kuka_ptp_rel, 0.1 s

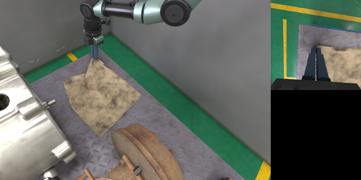R joints 42 10 -20 66 4 -75 -70, 388 -156 24, 0 0 -100, -74 67 0, 3. Torso joints 803. Camera 283 386 600, -13 -53 -84, -99 0 15

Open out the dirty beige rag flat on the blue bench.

GRIP(9.6)
